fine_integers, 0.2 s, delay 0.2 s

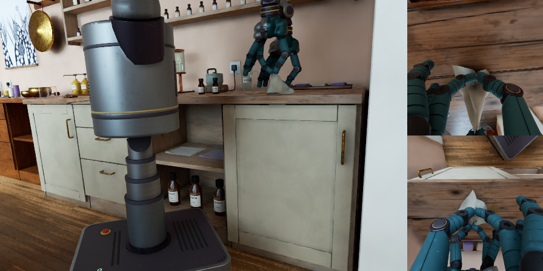R 659 56 1025, 12 13 -98, -71 71 0, 0, tips 0 -16 233, 37 124 232, 0 10 234, -37 139 227. L 780 156 955, 1 0 -100, 64 -77 1, 0, tips 0 18 231, 37 -124 232, 0 -7 229, -37 -124 232. Camera -14 -1203 992, 24 95 -20, 97 -25 -5
65916,5571,102531,-11346,27507,1069,0,0,-1566,23281,3685,12448,23230,0,1021,23404,-3685,13860,22654,77997,15640,95544,29518,10586,126,0,0,1772,23062,3685,-12381,23194,0,-713,22900,-3685,-12419,23213

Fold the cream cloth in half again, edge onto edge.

65387,5611,103357,-11489,27900,862,55,0,1528,21683,3685,12428,23238,0,-3288,20987,-3685,14270,22422,78150,16795,98985,29437,10955,33,0,0,-721,21858,3685,-12386,23189,0,2273,21335,-3685,-12437,23266
